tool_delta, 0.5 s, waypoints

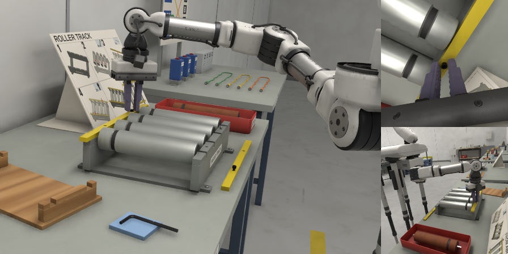R -132 275 1146, -1 100 1, -89 0 -45, 14. Base. Camera 377, 2 27 96, 100 -9 0

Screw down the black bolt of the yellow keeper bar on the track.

R500500500500500481500 B500500500
